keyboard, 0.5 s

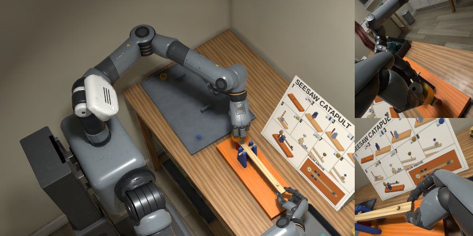R 219 1448 620, -47 37 80, 88 23 41, 7, tips 16 28 123, 24 58 125, 6 45 63, -14 43 56. L 74 1391 851, 2 100 0, -14 0 99, 22, tips 18 -26 123, 25 -65 124, 6 -64 124, -14 -43 57. Camera 1562, -9 83 55, 99 11 0

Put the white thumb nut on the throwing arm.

R> x7 thumb 1 0 0 L> w1 e20 x15
